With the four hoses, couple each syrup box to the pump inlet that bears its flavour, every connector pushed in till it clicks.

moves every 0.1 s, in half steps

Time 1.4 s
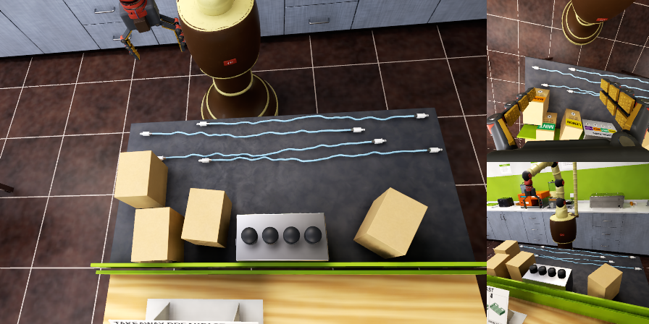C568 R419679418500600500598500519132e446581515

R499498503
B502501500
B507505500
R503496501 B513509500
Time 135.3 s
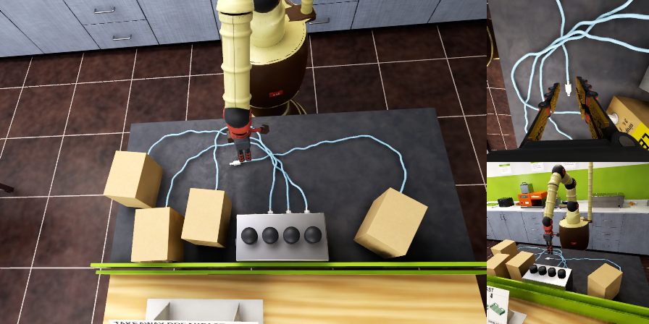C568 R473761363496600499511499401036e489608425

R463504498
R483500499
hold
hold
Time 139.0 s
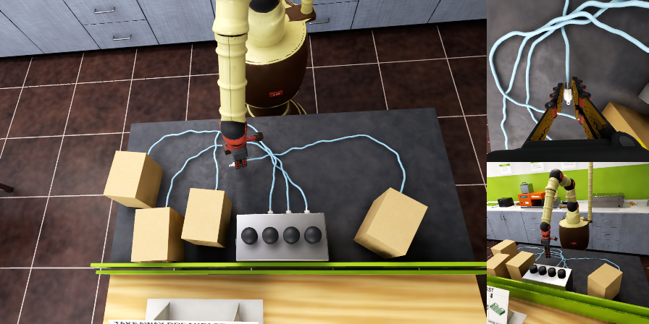C568 R470770358494600498529500404017e487614417

hold
hold
R506490494500488500500
R509484485500474500500
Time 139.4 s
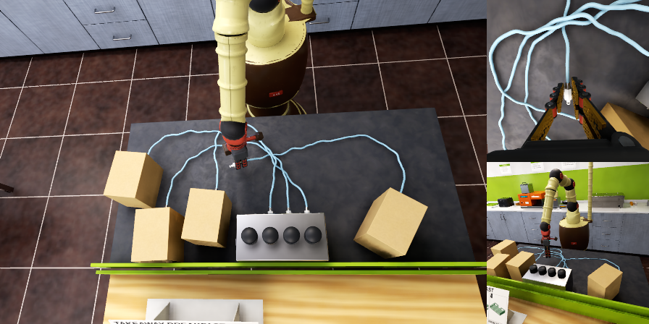C568 R470769357495600498534500406017e487614417

R515480471500460500500
R518484465500450500500
R520490461500444500500
R521496460499440498500
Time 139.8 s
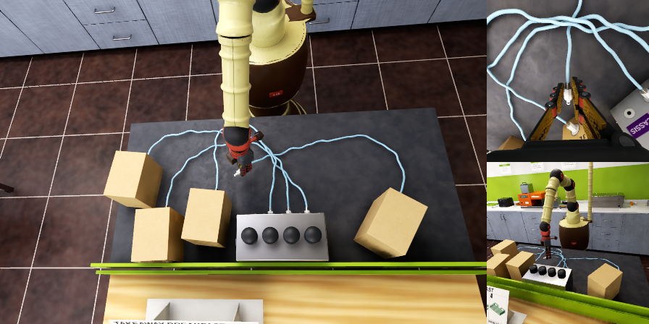C568 R474767349495600496565500424017e488614415

R523498461499440498500
R523498459499440498500
R522500457500438500500
R520502451500440500500
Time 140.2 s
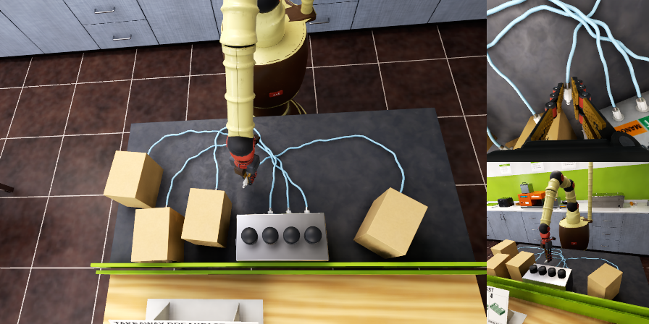C568 R478767340498600495591500459017e490617411

R517504446500444500500
R512502442497450499500
R506502436497460499500
R501504440499472498500
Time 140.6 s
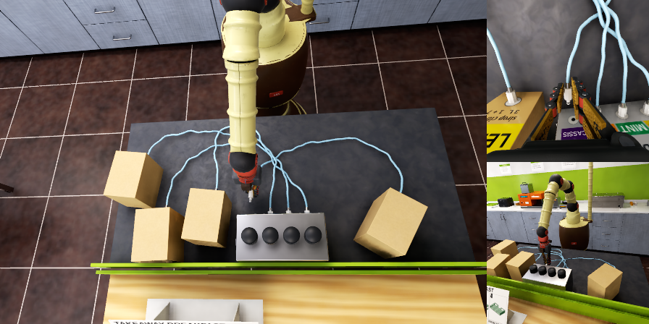C568 R480769327500600495600499491017e490623404

R499506448500484500500
R497504459498490501500
R499500477
hold
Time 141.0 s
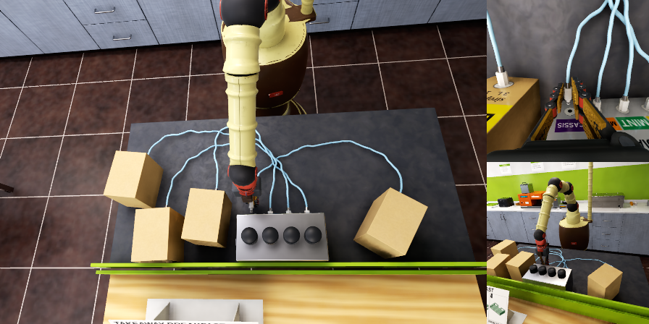C568 R480770319500600495600500497017e490628399

hold
hold
hold
hold
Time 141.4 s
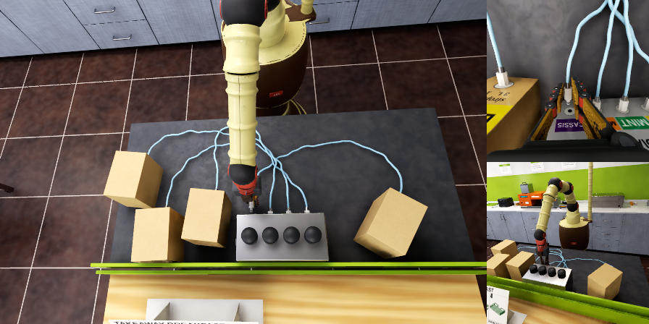C568 R480770319500600494600500497017e490628399

hold
hold
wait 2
R501500487
R504502473
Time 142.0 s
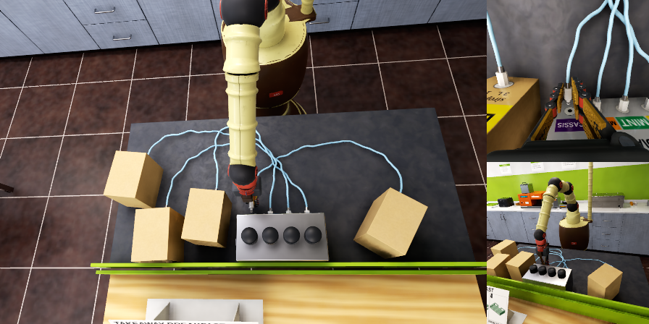C568 R480770318500600494600500497017e490629398

R505502468
R504500469
R502498475
R502496477
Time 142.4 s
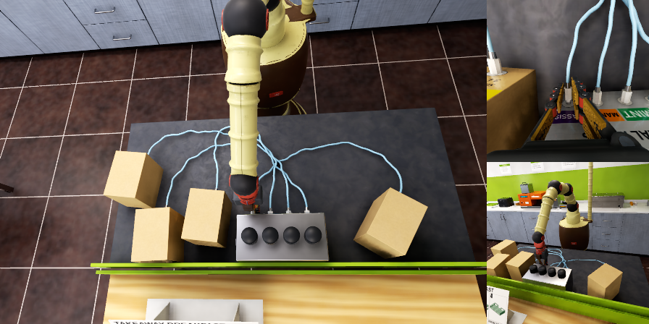C568 R480771312500600495600500497017e490633394

R501496480
R502494477
R502494477
R501494473
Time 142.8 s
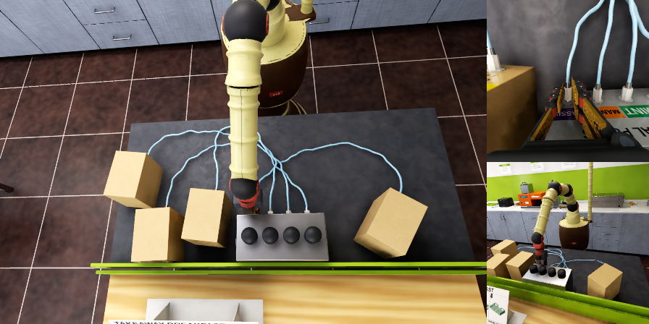C568 R481771310500600497600500497017e490635392

R501494473
R501494480
R501492487
R501494497
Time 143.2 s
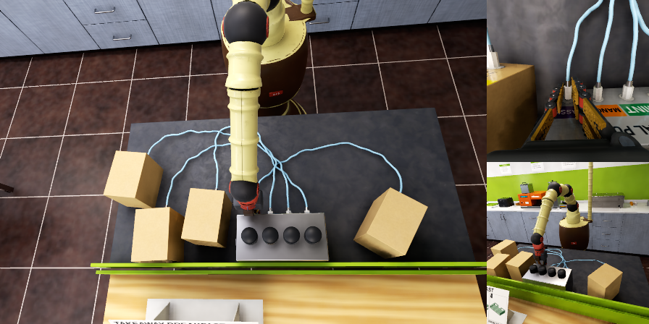C568 R481772309500600497600500497017e490636392

R501494502
R502494506
R501494509
hold
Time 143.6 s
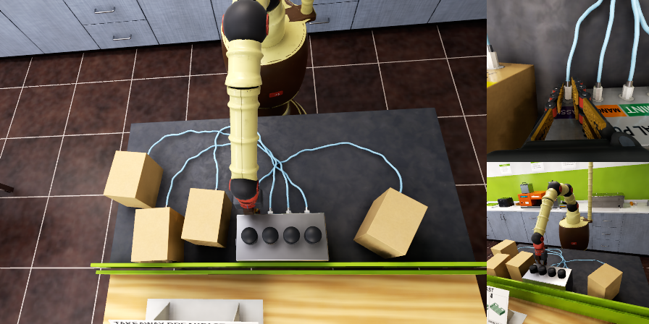C568 R480772309500600494600500497017e490634393

hold
hold
R502496506500500500515
R502496506500500500509
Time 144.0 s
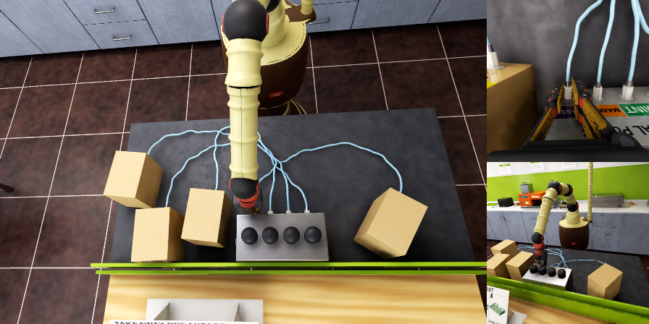C568 R480771309500600494600500497017e490634393

hold
hold
hold
hold
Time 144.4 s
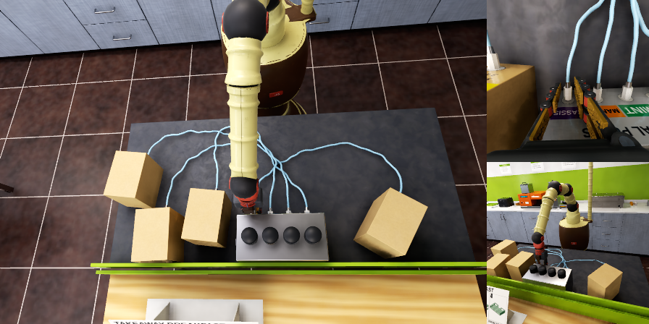C568 R480771310500600494600500497032e490634394

hold
R501496504
R502496506500500500472
hold
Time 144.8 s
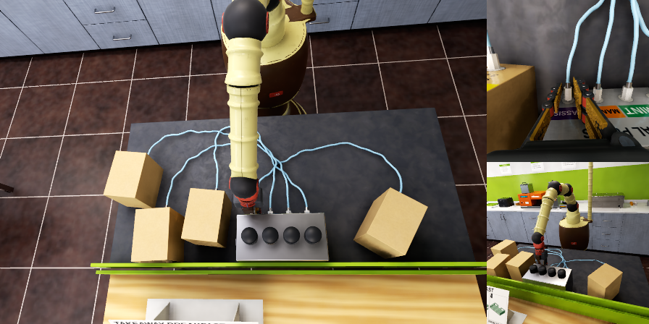C568 R480771310500600494600500497023e490634394

hold
hold
hold
R501496502
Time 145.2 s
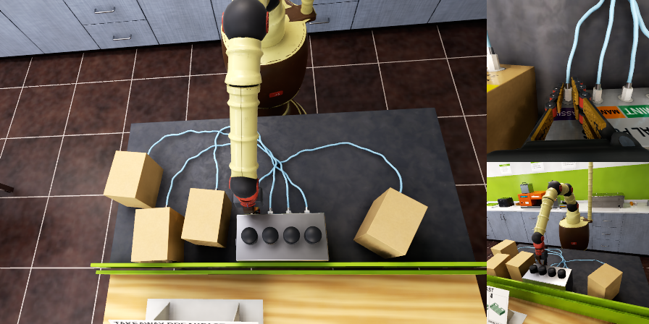C568 R481771310500600494600500497017e490634394

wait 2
R502494499
R504492495
R504490488
R502490482
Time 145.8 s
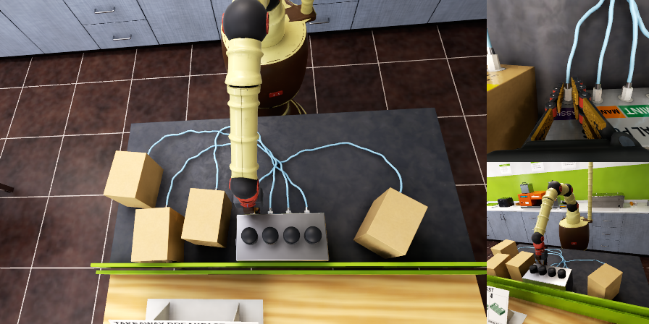C568 R481771310500600496600500497017e490634393

R504490476
R504490473
hold
hold
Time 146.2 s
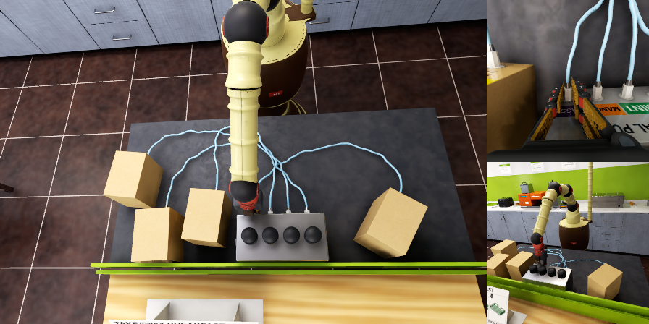C568 R480771309500600497600500497017e490636392

R505490490
R505490497
R505490504
R505490508
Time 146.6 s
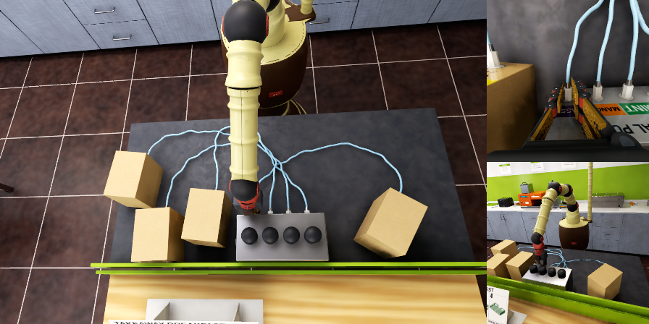C568 R481771309500600495600500497017e490635393

R504492509
hold
hold
R505492508500500500519
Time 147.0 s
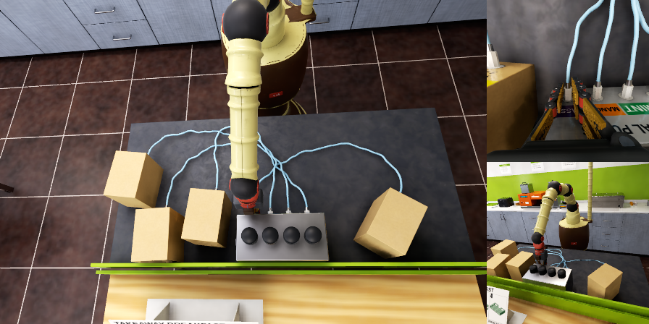C568 R481771309500600494600500497017e491634394

hold
hold
hold
hold
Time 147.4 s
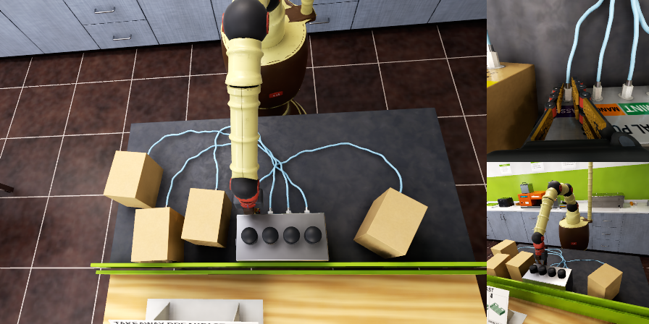C568 R481771309500600494600500497020e491633394

hold
hold
hold
R501488504
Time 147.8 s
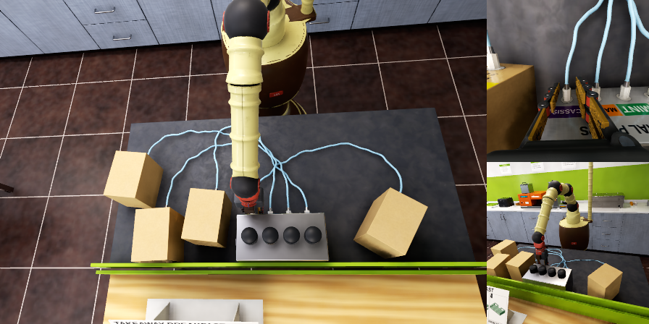C568 R481771310500600494600500497036e491633394

R500468512
R501444521500500500524
R504424531
R504414550
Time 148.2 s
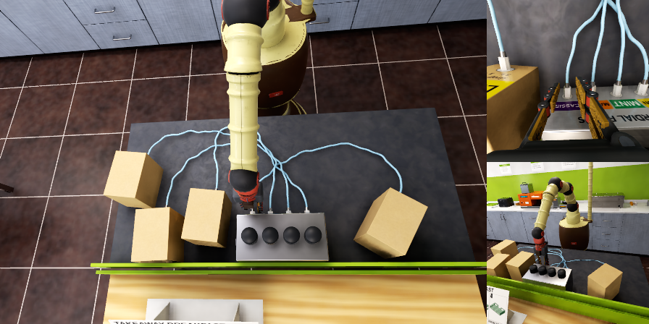C568 R481761313500600494600500497036e491626399

R500412569
R498412585
R500410591
R501414585
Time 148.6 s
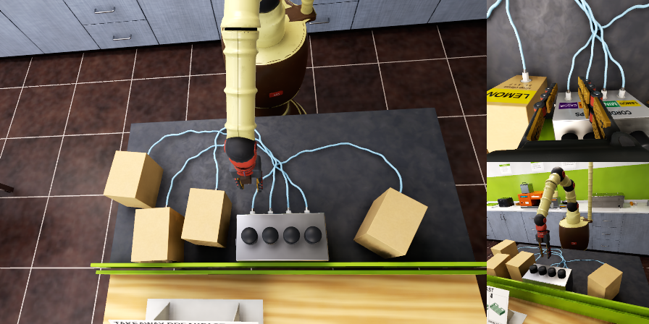C568 R481744329500600493600500497051e492609416

R500426574
R501442557
R500460540
R499476524
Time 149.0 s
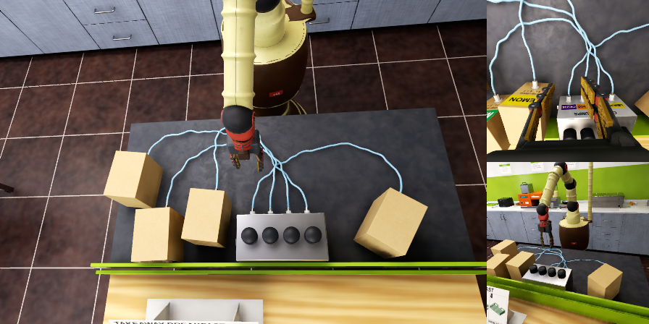C568 R481731341500600493600500497060e494600429

hold
hold
hold
hold
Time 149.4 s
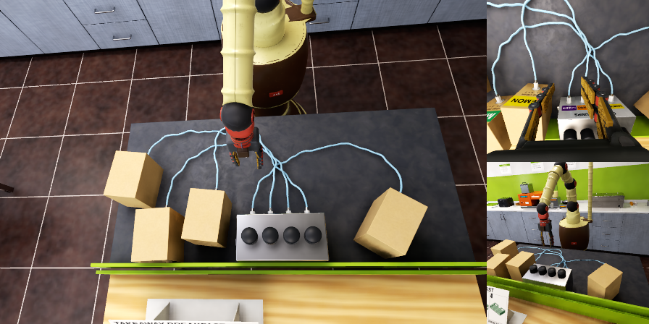C568 R481731342500600494600500497060e494599430

hold
hold
hold
hold
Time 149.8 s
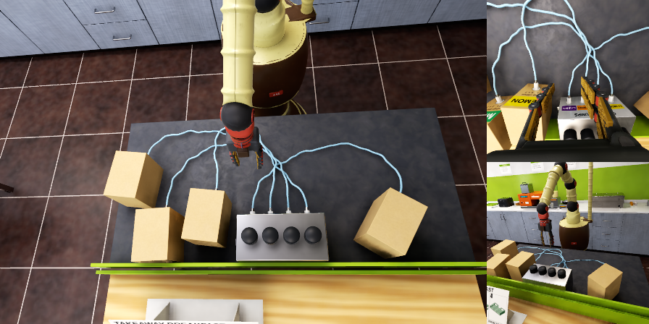C568 R481730342500600494600500497060e494599430

hold
hold
hold
